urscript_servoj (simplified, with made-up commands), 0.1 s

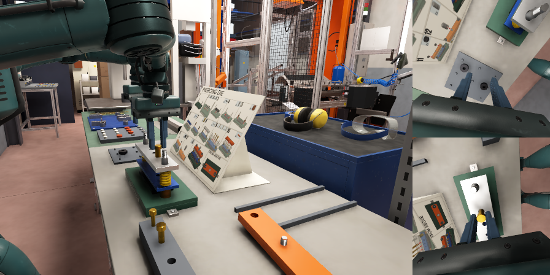R joints 103 21 -103 96 -79 80 -16, 446 -39 145, 1 1 -100, -100 1 -1, 19. L joints 107 49 -107 99 100 -84 -28, 475 245 157, 0 0 -100, -97 -25 0, 40. Torso joints 419. Base. Camera 258 -681 337, 44 86 -25, 89 -45 1
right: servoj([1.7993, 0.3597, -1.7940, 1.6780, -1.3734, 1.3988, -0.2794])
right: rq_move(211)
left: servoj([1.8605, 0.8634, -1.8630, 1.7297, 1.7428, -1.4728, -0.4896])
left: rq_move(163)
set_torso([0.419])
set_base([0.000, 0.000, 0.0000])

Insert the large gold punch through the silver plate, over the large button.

right: servoj([1.7906, 0.3592, -1.7991, 1.6788, -1.3824, 1.3908, -0.2778])
right: rq_move(237)
